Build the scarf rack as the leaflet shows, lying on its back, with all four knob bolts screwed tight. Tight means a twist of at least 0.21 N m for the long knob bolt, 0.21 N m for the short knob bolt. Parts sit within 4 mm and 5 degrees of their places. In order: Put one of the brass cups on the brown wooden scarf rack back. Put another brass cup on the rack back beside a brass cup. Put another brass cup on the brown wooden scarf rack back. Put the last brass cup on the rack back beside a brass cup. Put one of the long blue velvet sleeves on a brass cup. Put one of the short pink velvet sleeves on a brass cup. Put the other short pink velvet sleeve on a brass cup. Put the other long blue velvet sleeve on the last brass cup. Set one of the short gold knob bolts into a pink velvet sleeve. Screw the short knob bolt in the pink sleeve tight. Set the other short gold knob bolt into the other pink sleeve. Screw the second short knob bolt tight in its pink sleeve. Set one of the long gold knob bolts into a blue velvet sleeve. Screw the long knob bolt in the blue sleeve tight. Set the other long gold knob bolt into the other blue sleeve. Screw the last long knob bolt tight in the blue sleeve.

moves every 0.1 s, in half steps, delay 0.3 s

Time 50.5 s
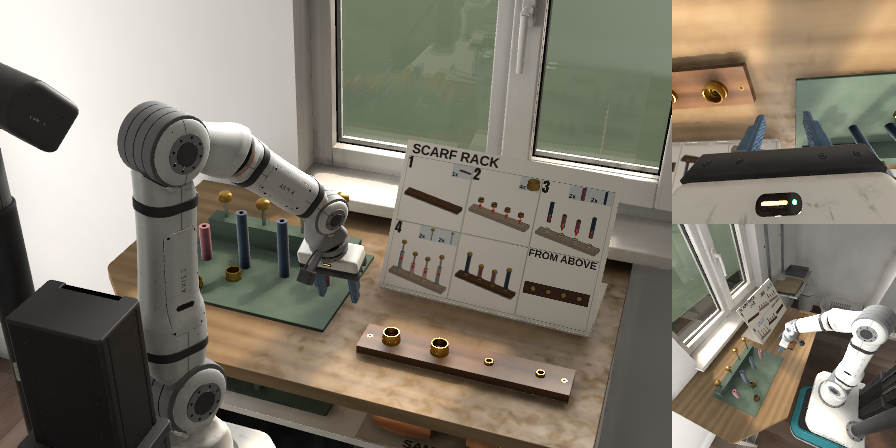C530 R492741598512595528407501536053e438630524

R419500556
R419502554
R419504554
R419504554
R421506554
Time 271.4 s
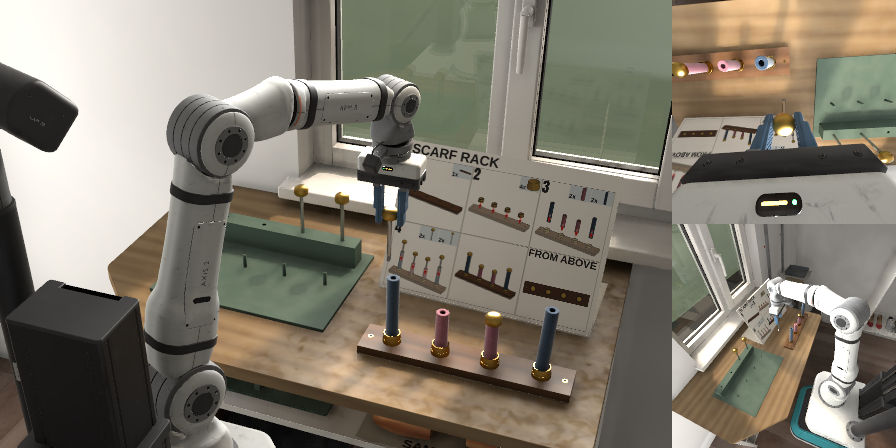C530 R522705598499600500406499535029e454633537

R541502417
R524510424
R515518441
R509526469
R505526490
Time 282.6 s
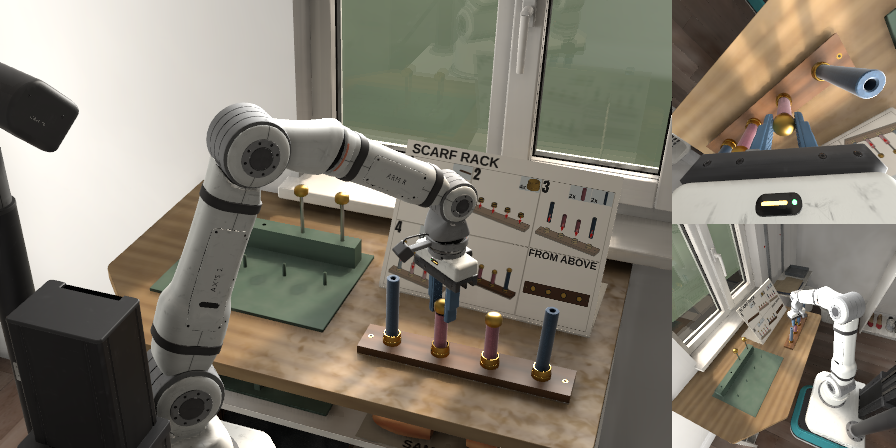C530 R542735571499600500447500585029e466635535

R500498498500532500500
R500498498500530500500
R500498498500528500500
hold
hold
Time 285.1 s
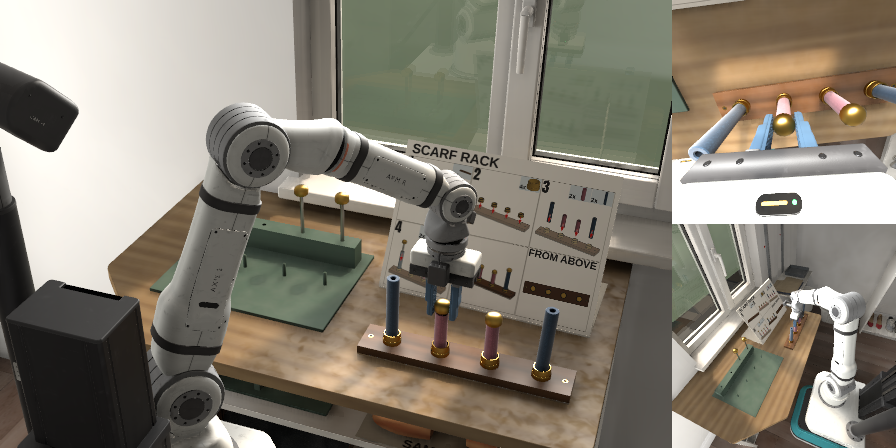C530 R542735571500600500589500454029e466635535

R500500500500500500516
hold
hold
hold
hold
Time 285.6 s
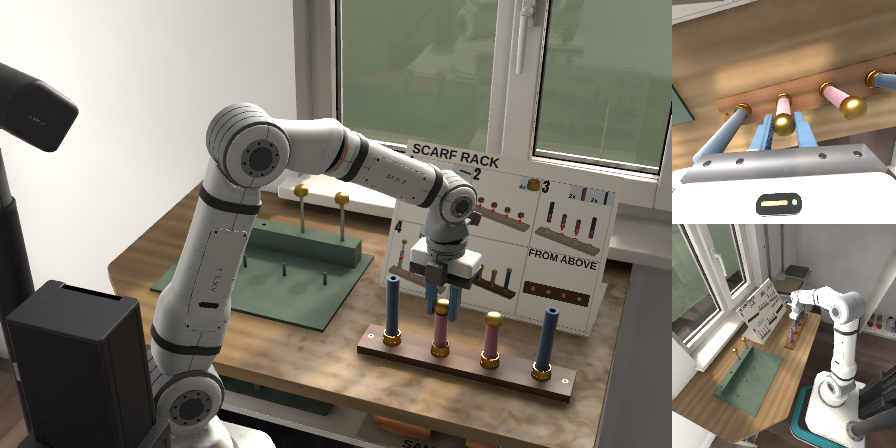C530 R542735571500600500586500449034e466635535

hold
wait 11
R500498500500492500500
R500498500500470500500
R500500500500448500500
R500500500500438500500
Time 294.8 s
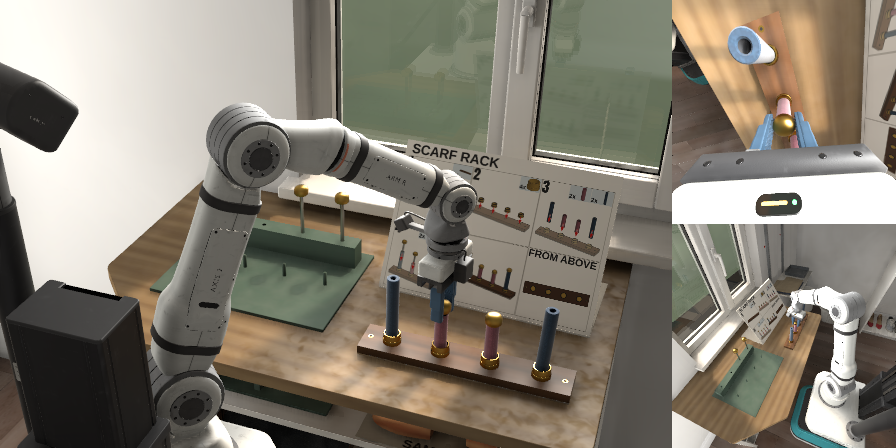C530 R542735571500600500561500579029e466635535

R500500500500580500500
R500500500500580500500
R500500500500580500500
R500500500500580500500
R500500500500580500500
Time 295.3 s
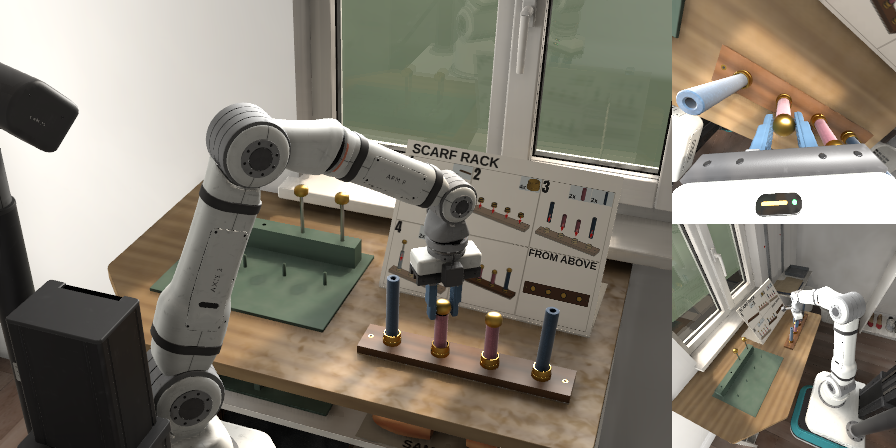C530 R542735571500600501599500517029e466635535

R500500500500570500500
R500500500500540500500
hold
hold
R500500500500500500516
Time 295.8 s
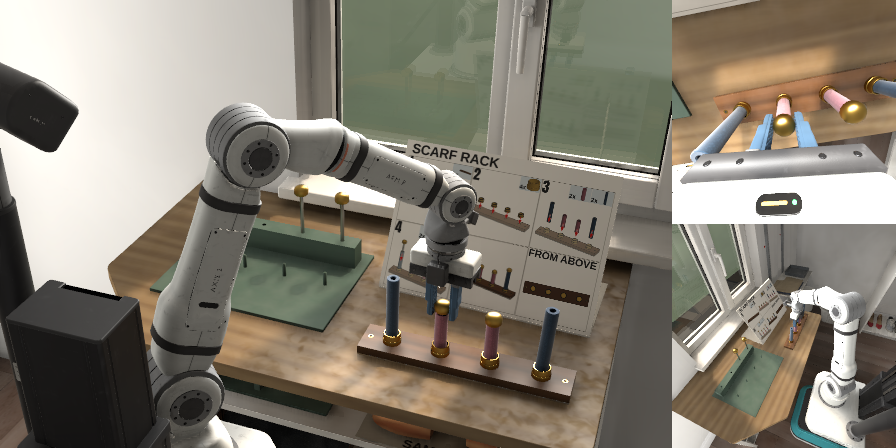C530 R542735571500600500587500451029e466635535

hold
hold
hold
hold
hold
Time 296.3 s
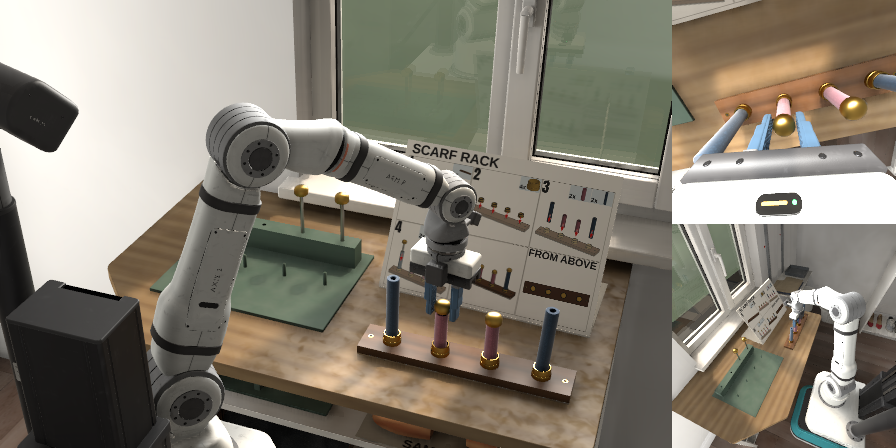C530 R542735571500600500586500449042e466635535

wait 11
R500500500500492500500
R500500500500470500500
R500500500500448500500
R500498500500438500500
R500498500500438500500
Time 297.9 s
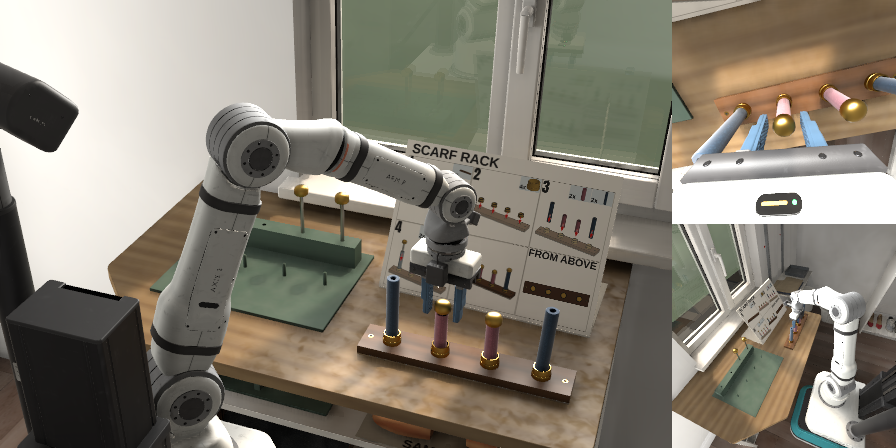C530 R542735571500600500589500454045e466635535

R500500500500438500500
R500500500500438500500
R500500500500438500500
R500500498500440500500
R500500498500440500500
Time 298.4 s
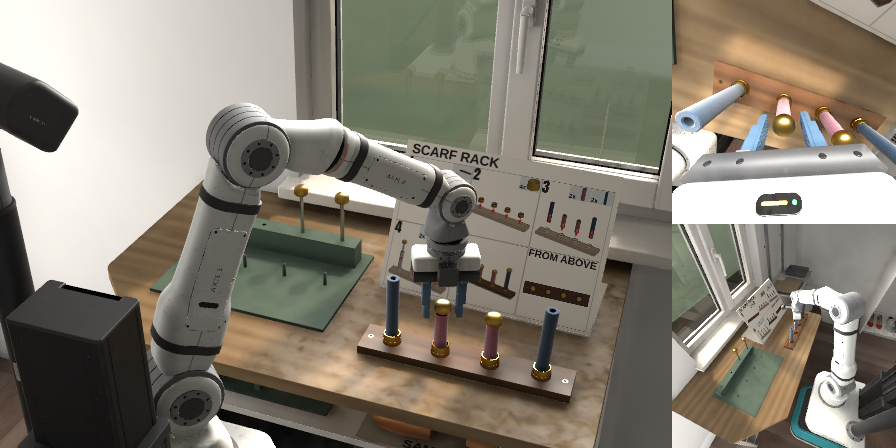C530 R542735571500600500599500514045e466635535

R500500500500438500500
R500500502500438500500
R500500500500438500500
R498498500500438500500
R498498500500438500500
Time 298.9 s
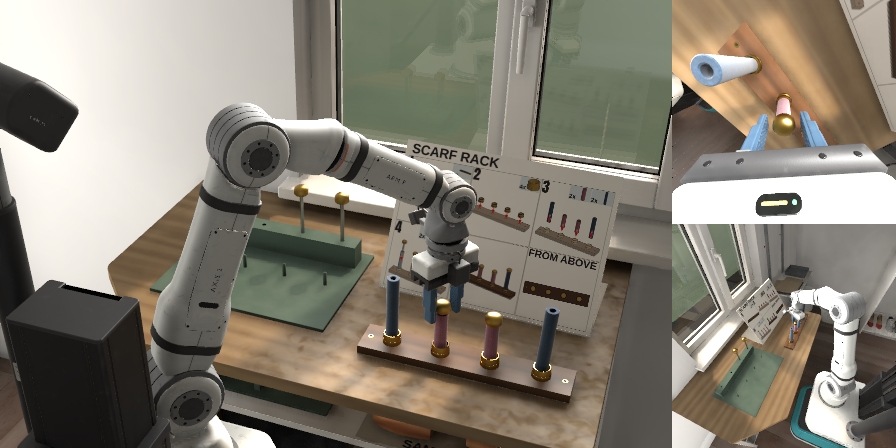C530 R542735571500600500575500566045e466635535

R500500500500438500500
R500500500500438502500
R500500498500438502500
R500500498500438500500
R500500500500440500500
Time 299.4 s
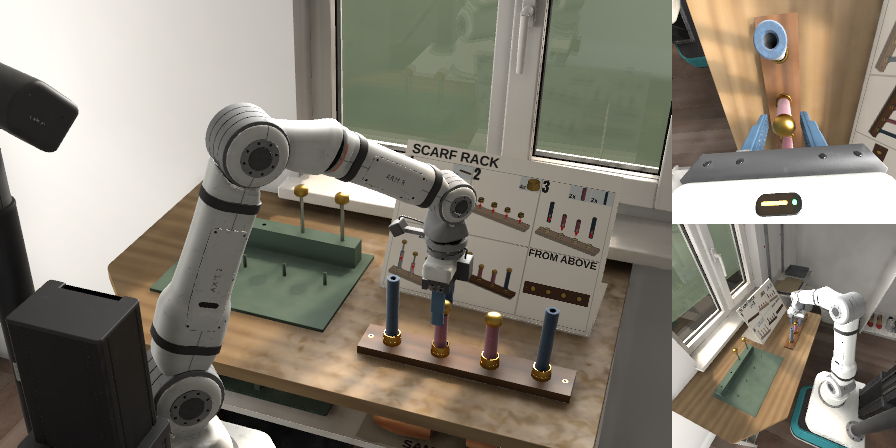C530 R541735571500600500532500595045e466635535

R500500502500440500500
R502500500500438500500
R500500500500438500500
R500500500500438500500
R500500500500438500500
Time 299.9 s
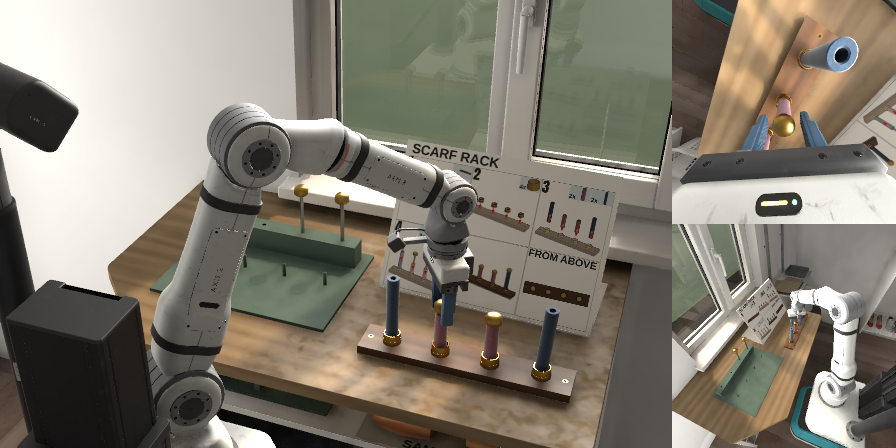C530 R541735571499600500475500597045e466636535

R500498500500438500500
R500498500500438500500
R500500500500446500500
R500500500500470500500
hold
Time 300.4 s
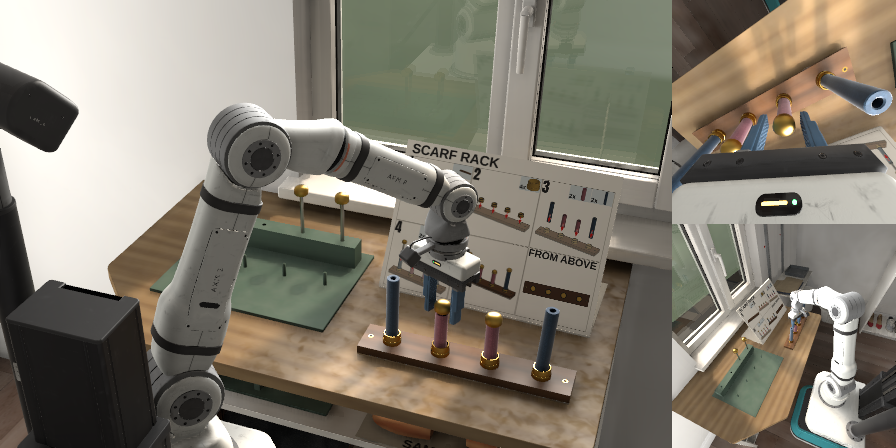C530 R541735571499600499422500562045e466636535

hold
hold
R500500498
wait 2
R500500500500500500495
hold
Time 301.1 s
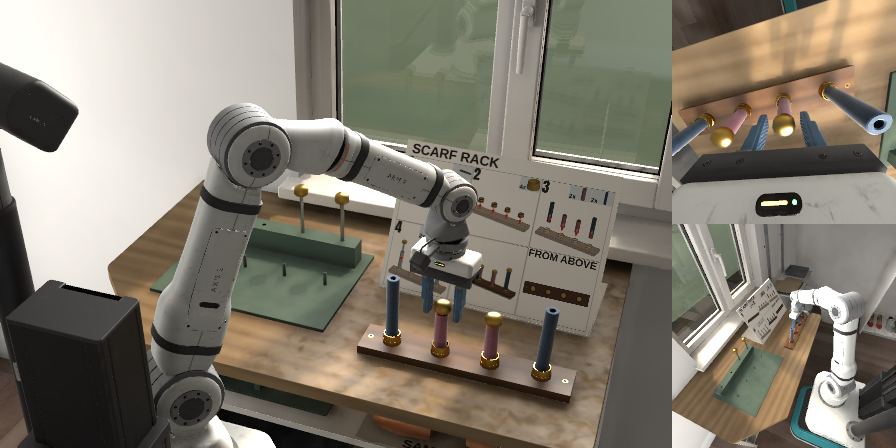C530 R541735571499600499414500551045e466636535

hold
R500500500500500500495
hold
R500500500500500500495
hold
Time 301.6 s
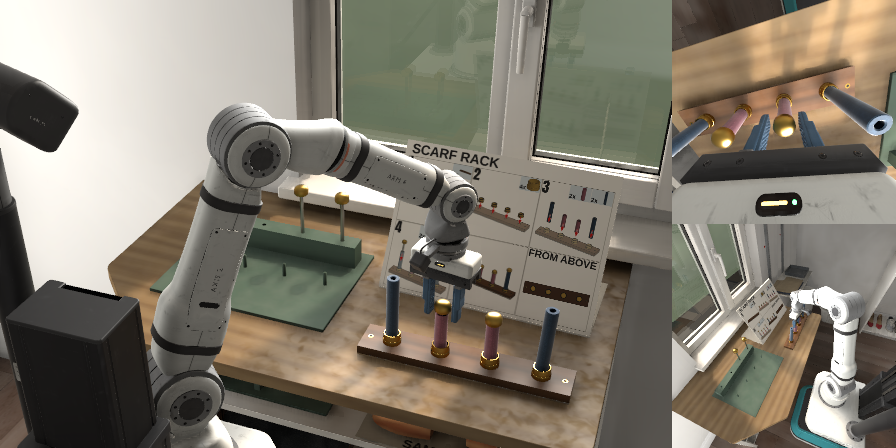C530 R541735571499600499414500551035e466636535

R500498500500500500495
hold
R500498500500500500495
hold
hold
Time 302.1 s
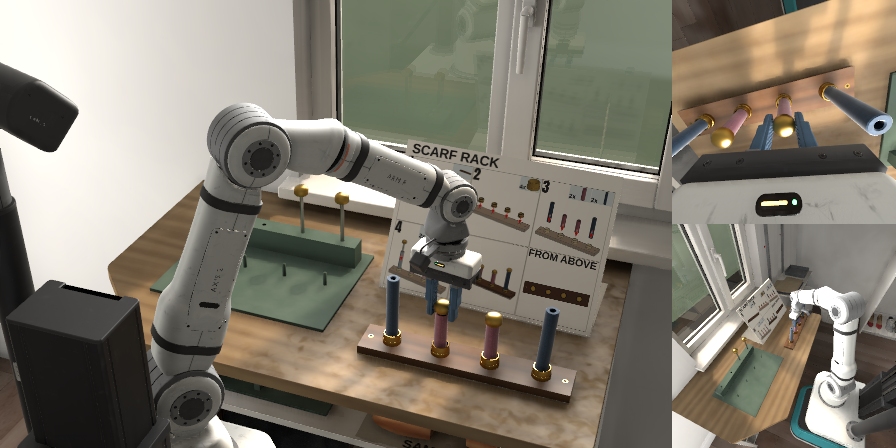C530 R541735571499600499414500551029e466636535

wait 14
R500498500500510500500
R500498500500540500500
R500498500500566500500
R500500500500578498500
R500500500500580498500
R500498500500580500500
R500498500500580500500
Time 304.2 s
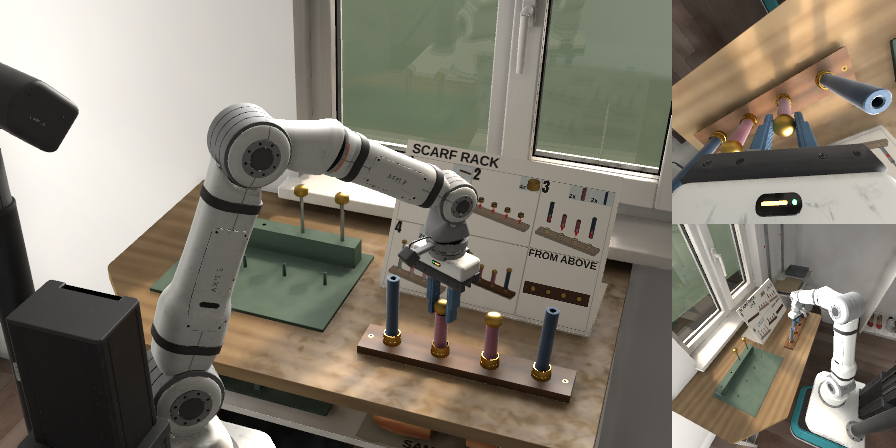C530 R541735571499600500436500577029e466636535

R500498500500580500500
R500500500500580500500
R500500500500580500500
R500498500500580500500
R500498500500578500500
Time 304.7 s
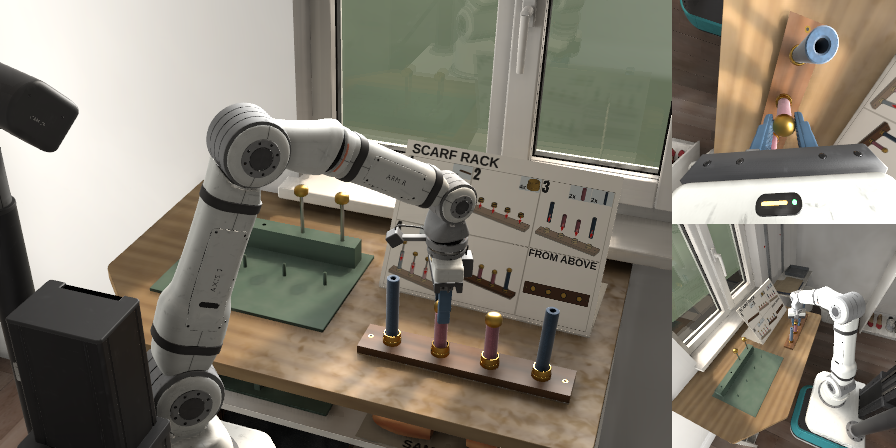C530 R541735571499600500513500599029e466635535

R500500500500578500500
R500500500500580500500
R500498500500580500500
R500498500500580500500
R500500500500580500500
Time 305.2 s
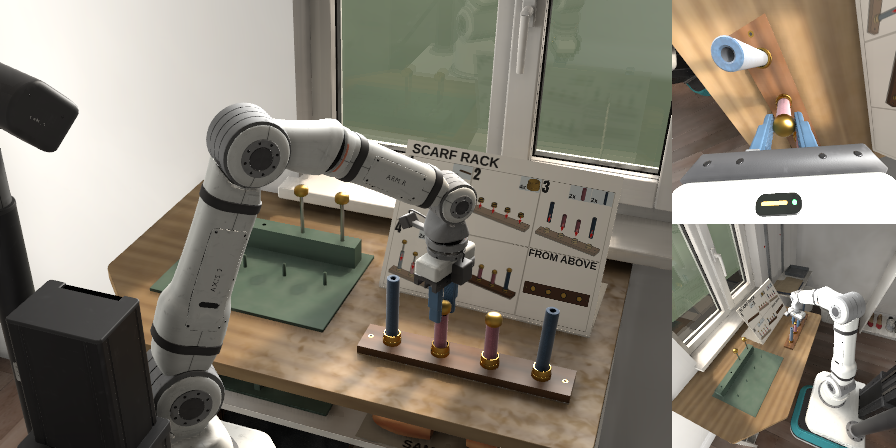C530 R542735571500600500577500564029e466635535

R500500500500580500500
R500498500500580500500
R500498500500580500500
R500500500500580500500
R500498500500570500500
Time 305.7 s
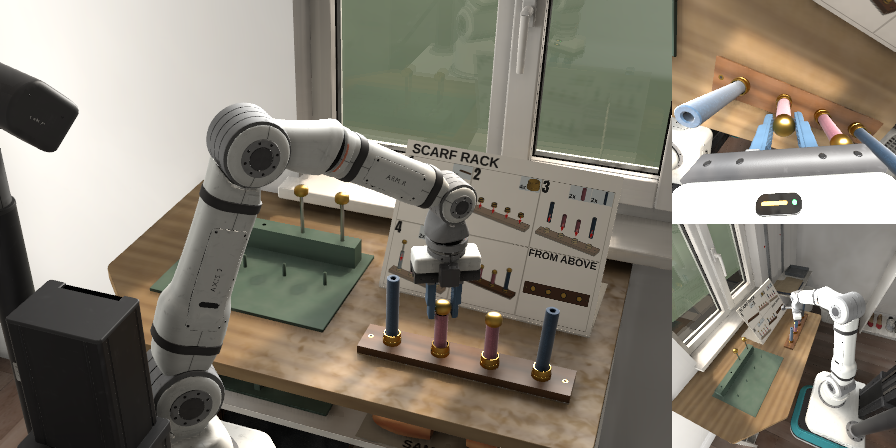C530 R542735571500600501600500502029e466635535

R500498500500540500500
hold
hold
R500500500500500500516
hold
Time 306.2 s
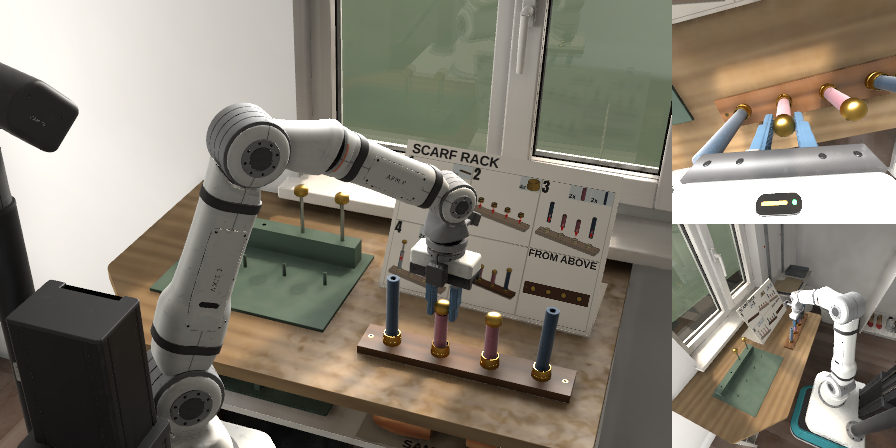C530 R542735571500600500586500449029e466635535

hold
hold
hold
hold
hold
hold
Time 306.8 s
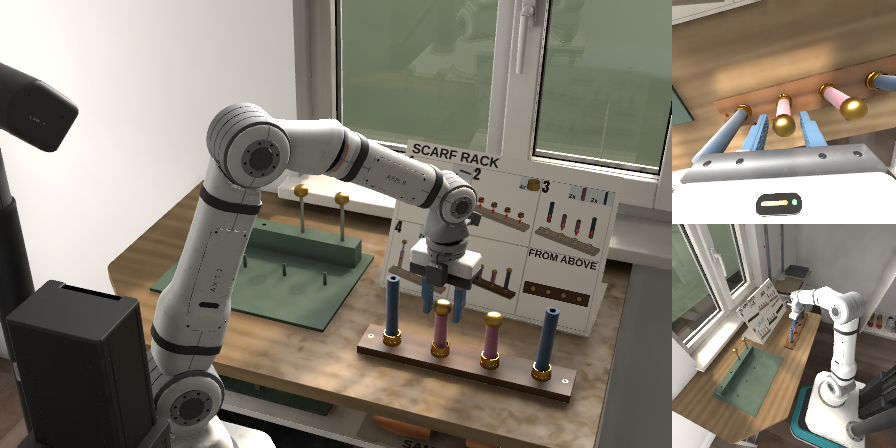C530 R542735571500600500586500449045e466635535

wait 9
R500500500500492500500
R500500500500470500500
R500498500500448500500
R500498500500438500500
R500500500500438500500
R500500500500438500500
R500500498500438500500
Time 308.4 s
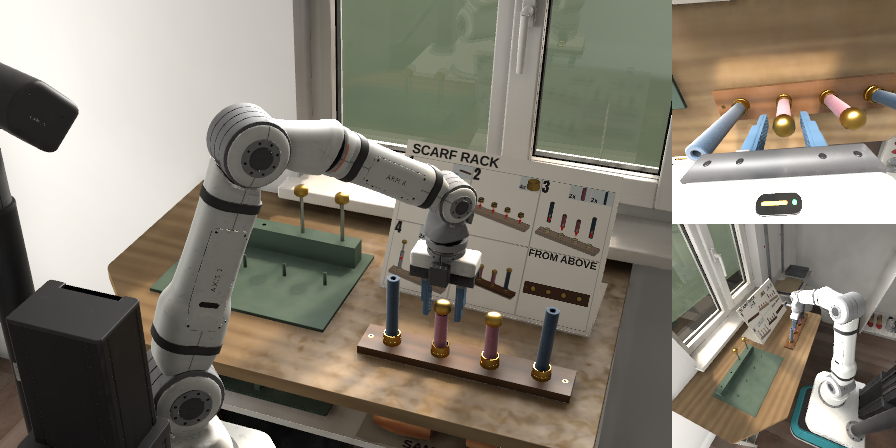C530 R542735571500600500595500468045e466635535

R500500498500438500500
R500500500500440500500
R498500500500440500500
R498500500500438500500
R500498500500438500500
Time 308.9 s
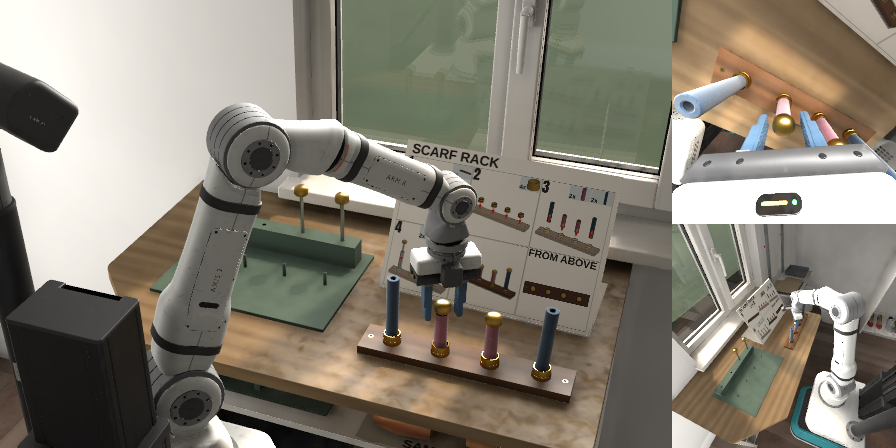C530 R542735571500600500597500526045e466635535

R500500500500438500500
R500500500500438500500
R500500500500438500500
R500500500500438502500
R500500500500438502500
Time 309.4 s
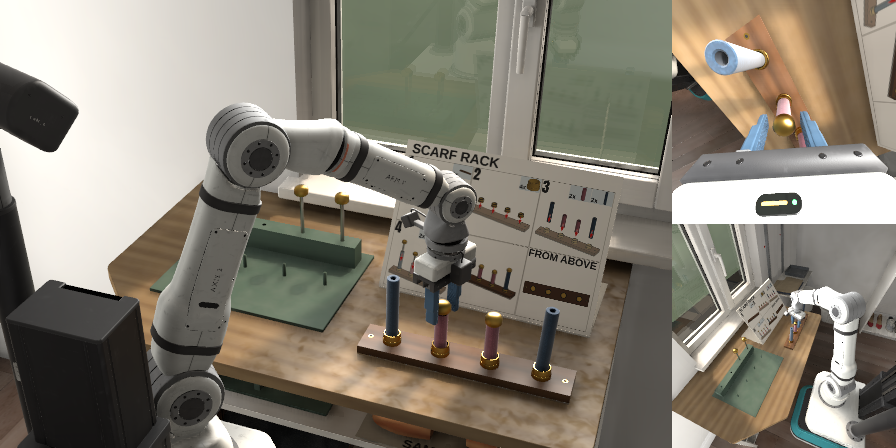C530 R541735571500600500562500578045e466635535

R500498500500438500500
R500498498500438500500
R500500500500440500500
R502500500500440500500
R500500500500438500500
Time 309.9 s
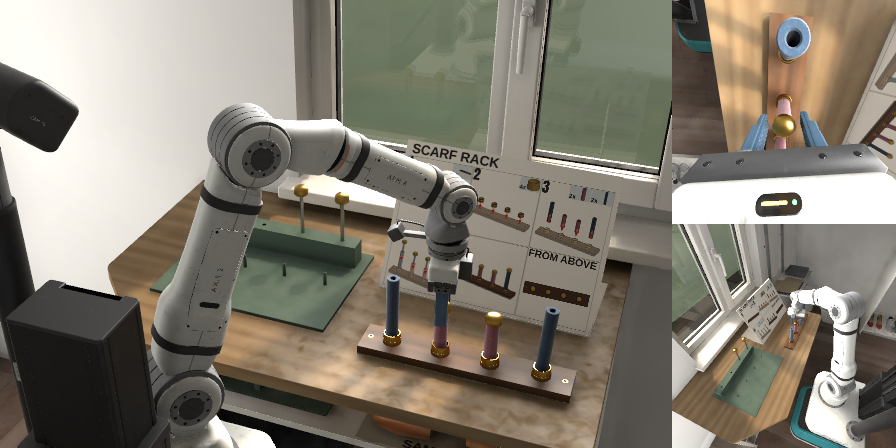C530 R541735571499600500509500600045e466636535

R500500500500438500500
R500500500500438500500
R500500500500438500500
R500500500500438500500
R500500500500438500500
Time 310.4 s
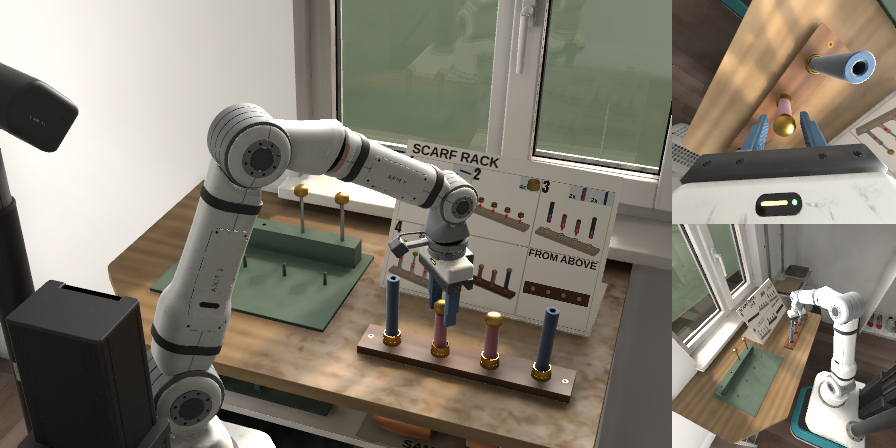C530 R541735571499600500458500591045e467636535

R500500500500446500500
R500498500500470500500
hold
hold
hold
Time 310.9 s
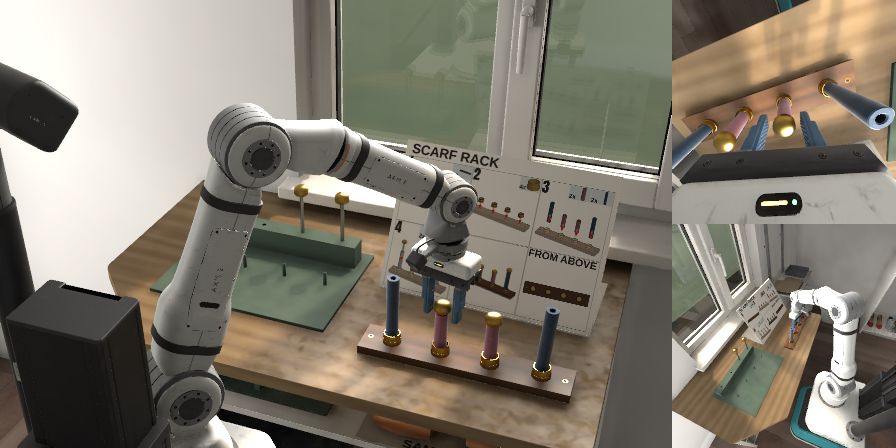C530 R541735571499600499415500552045e467636535

hold
R498500500
hold
R500500500
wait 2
R500500500500500500495
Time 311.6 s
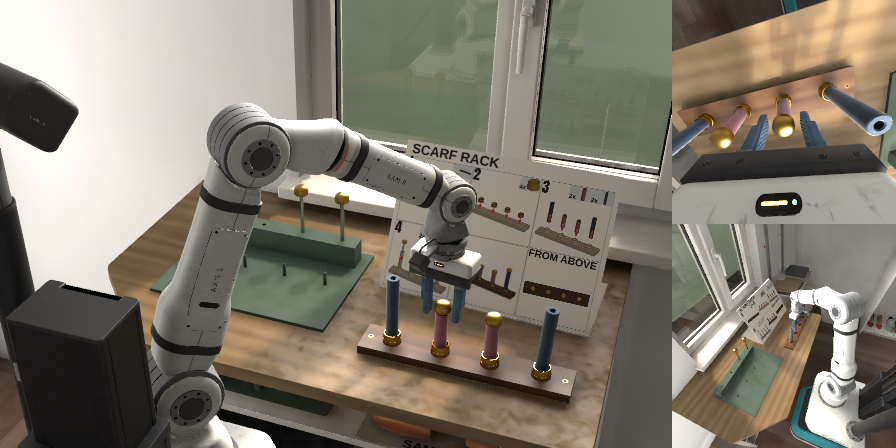C530 R541735571499600499414500551045e466636535

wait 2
R500500500500500500495
hold
R500500500500500500495
hold
R500498500500500500495
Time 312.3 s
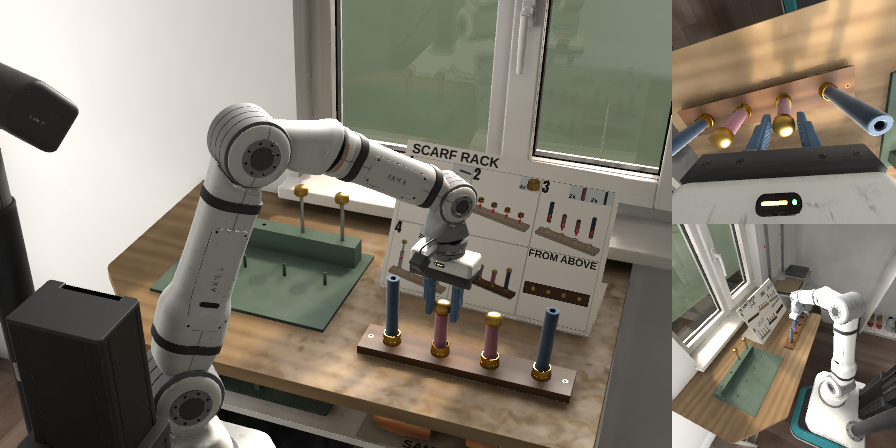C530 R541735571499600499414500551035e466636535

hold
R500498500500500500495
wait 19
R500498500500510500500
R500498500500538500500
R500500500500566500500
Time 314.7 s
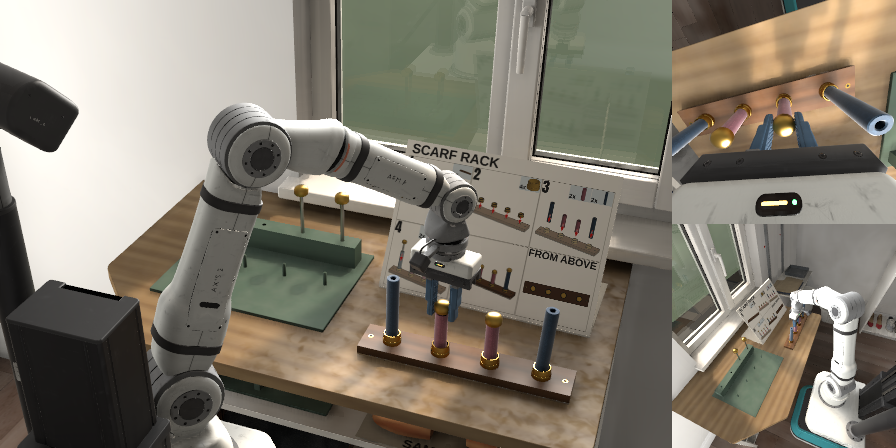C530 R541735571499600499414500551029e467636535

R500500500500578500500
R500500500500580500500
R500500500500580500500
R500500500500580500500
R500500500500580500500
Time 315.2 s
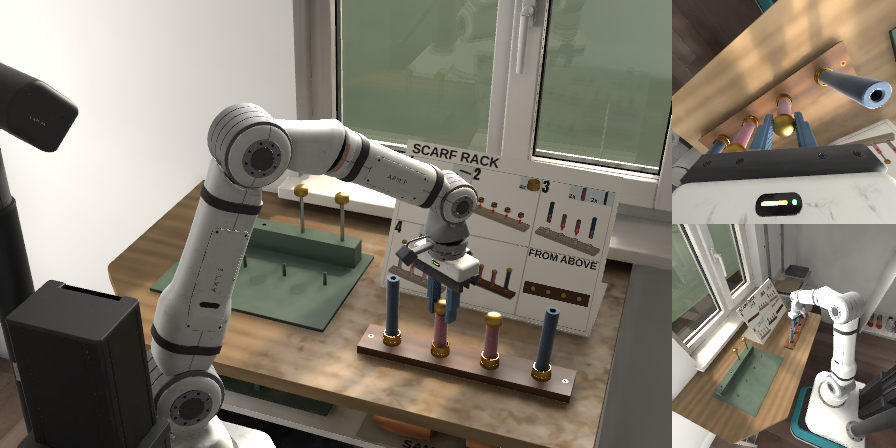C530 R541735571499600499442500582029e467636535

R500500500500580500500
R500500500500580500500
R500500500500580500500
R500500500500580500500
R500500500500580500500
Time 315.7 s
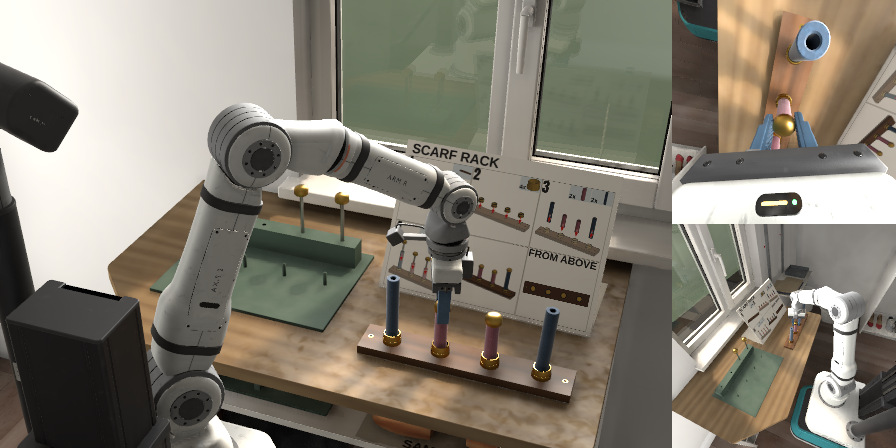C530 R542735571499600500521500598029e467636535

R500500500500580500500
R500500500500580500500
R498500500498580500500
R498500500498580500500
R498500500500580500500
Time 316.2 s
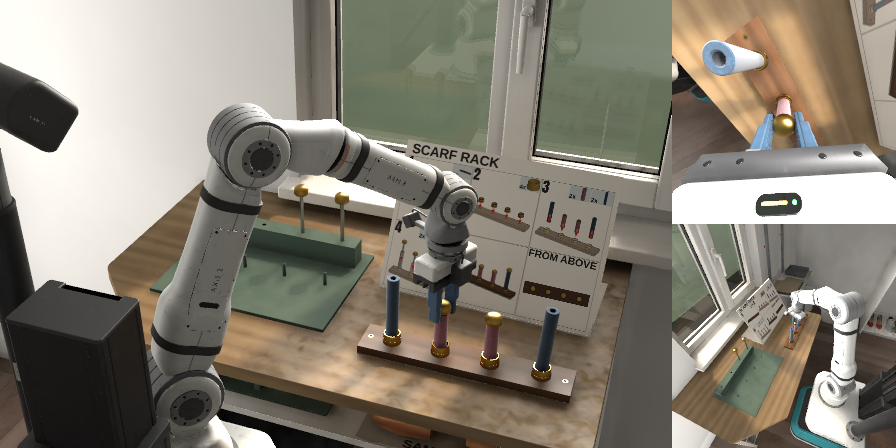C530 R542735571499600501582500558029e466636535

R500498500500580500500
R500498500500580500500
R500498500500578500500
R500498500500570500500
R500498500500540500500
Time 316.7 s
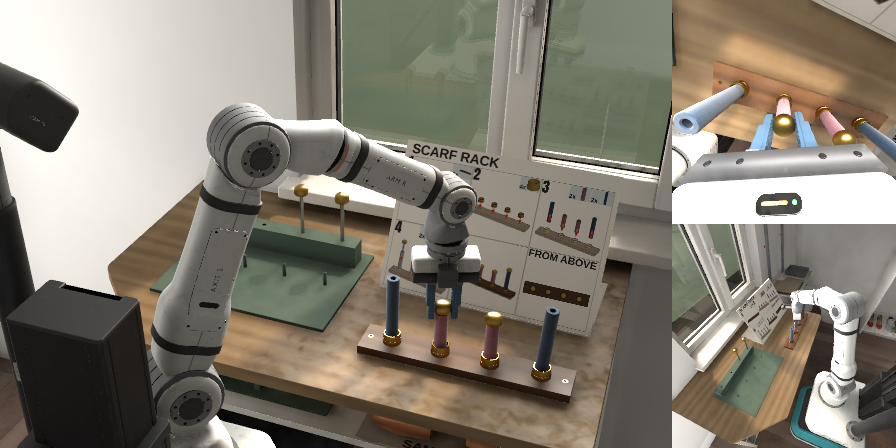C530 R542735571500600500599500487029e466636535

hold
hold
R500500500500500500516
hold
hold
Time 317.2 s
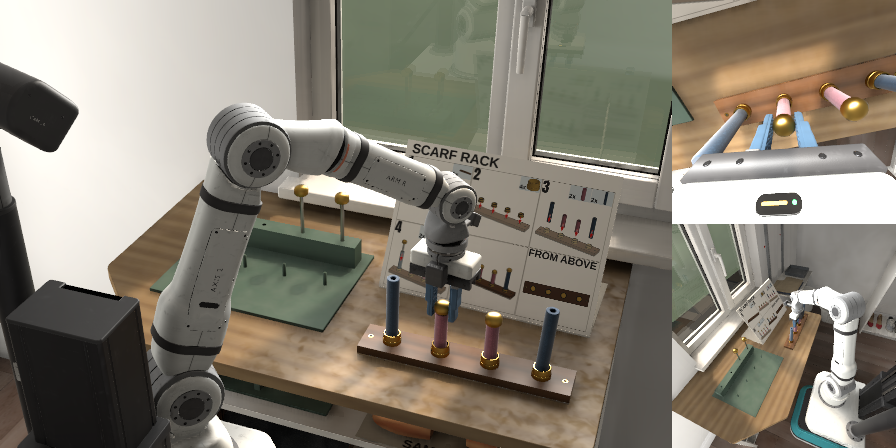C530 R542735571500600500586500449029e466636535

hold
hold
hold
hold
hold
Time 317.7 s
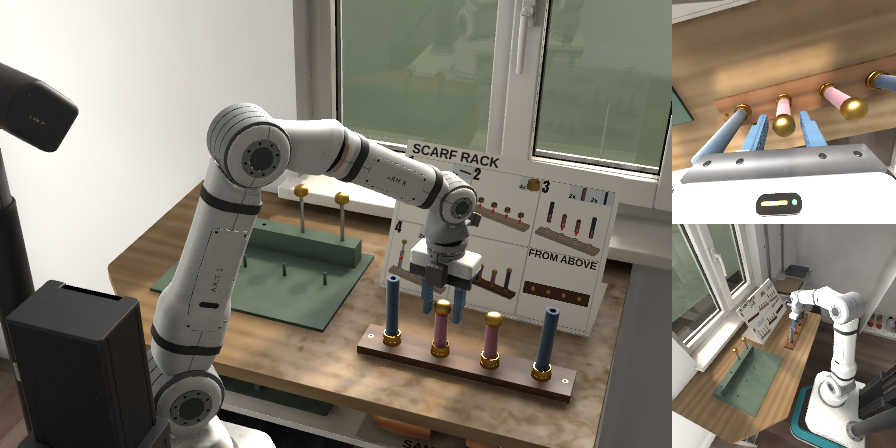C530 R542735571500600500586500449045e466636535

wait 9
R500500500500492500500
R500500500500470500500
R500500500500448500500
R500498500500438500500
R500498500500438500500
R500500500500438500500
R500500500500438500500
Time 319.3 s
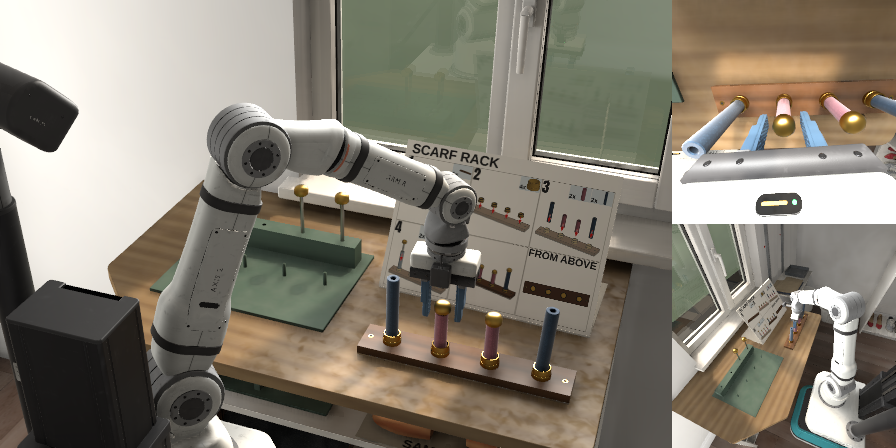C530 R542736571500600500597500474045e466636535

R500500500500438500500
R500500500500440500500
R500500500500440500500
R500500500500438500500
R500498500500438500500
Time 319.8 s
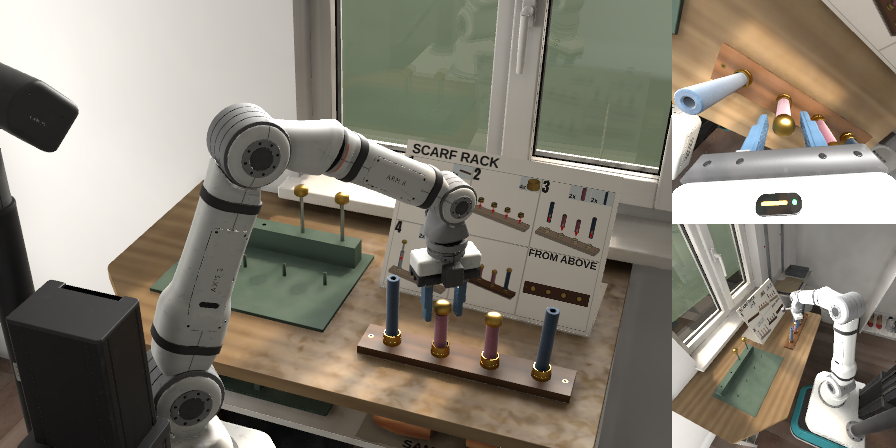C530 R542735571500600500595500532045e466636535

R500498498500438500500
R500500498500438500500
R500500500500438500500
R500500500500438502500
R498500500500438502500
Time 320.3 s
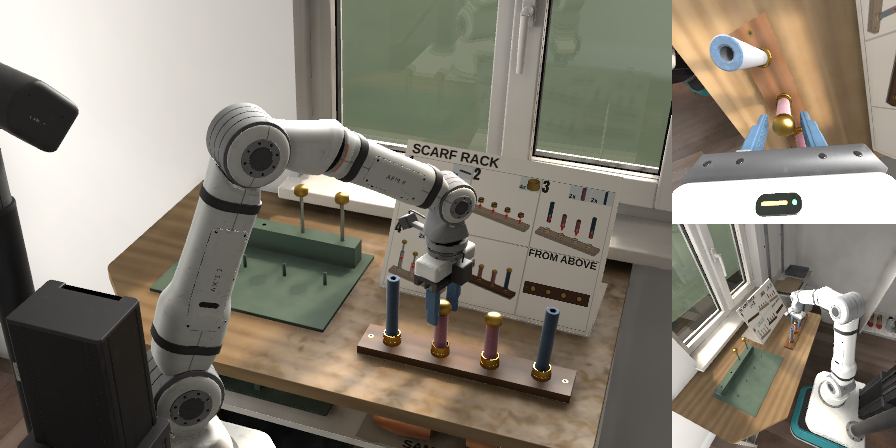C530 R542735571500600500562500578045e466635535

R500500500500438500500
R500500500500438498500
R500500500500440500500
R500500500500440500500
R500500500500438500500
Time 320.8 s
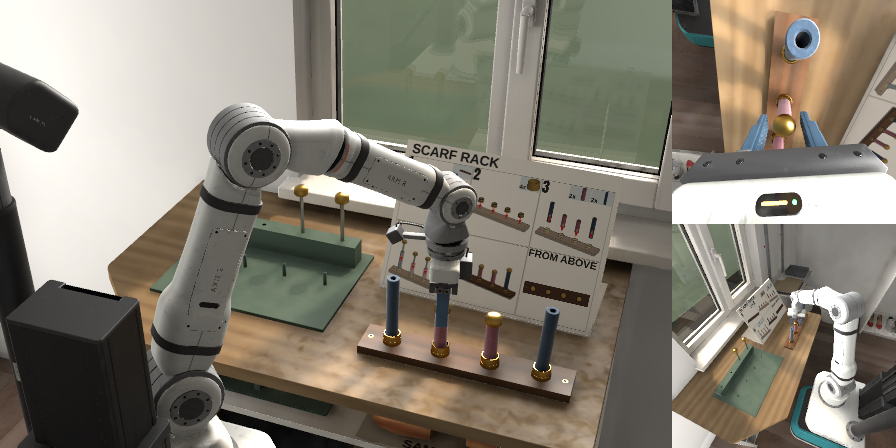C530 R542735571500600500503500600045e466635535

R500498500500438500500
R500498500500438500500
R500500500500438500500
R500500500500438500500
R500500500500438500500
